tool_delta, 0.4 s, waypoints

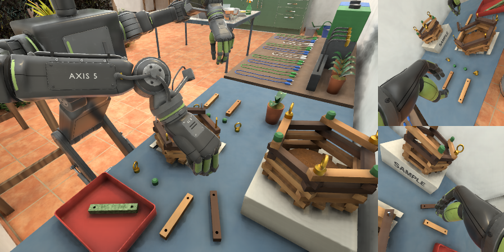R 18 352 296, -1 100 -1, 84 1 -54, 0, tips 15 40 124, 24 51 126, 6 52 125, -10 40 66, -22 39 60. L 103 281 783, -2 100 0, -37 0 93, 34, tips 15 -22 124, 24 -71 125, 6 -71 125, -10 -41 66, -21 -39 59. Base. Camera 482, -2 62 78, 100 3 0

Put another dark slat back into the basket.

R493536560500501446533t500482500i501520500m500519500r500500500l500500500 L500500500500500500501t500500500m500500500r500500500l500500500 B500500500
